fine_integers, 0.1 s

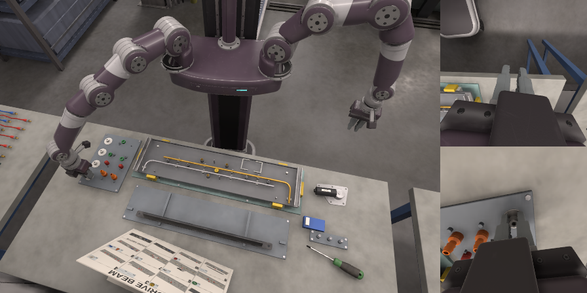R 439 -566 15, -1 0 -100, -12 -99 0, 15. L 165 533 162, 0 -1 -100, 27 96 -1, 16. Base. Camera 805 87 1015, -49 -8 -87, -12 99 -2
43936,-56592,1547,31335,-1843,-86,1464,16539,53314,16221,4318,31104,-85,1562,0,0,0

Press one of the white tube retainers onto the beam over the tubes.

44076,-56655,3286,31341,-1774,-110,0,16568,53292,16236,4318,31106,-82,1511,4,3,4
